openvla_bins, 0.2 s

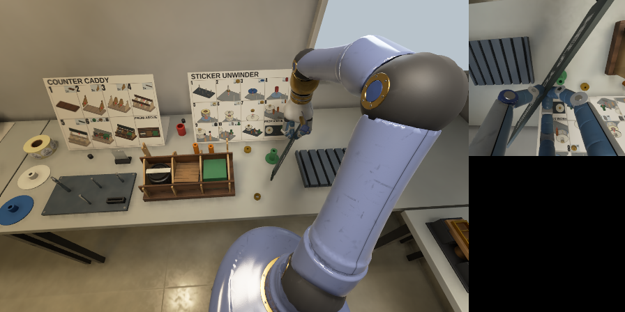R 200 -73 731, 6 62 78, -86 -36 36, 1, tips 0 -13 146, 6 4 146, -5 4 146. Base. Camera 744, 0 -60 -80

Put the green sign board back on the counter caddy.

90 122 121 127 142 147 10 128 128 128 128 128 128 128 128 128 128 128 128
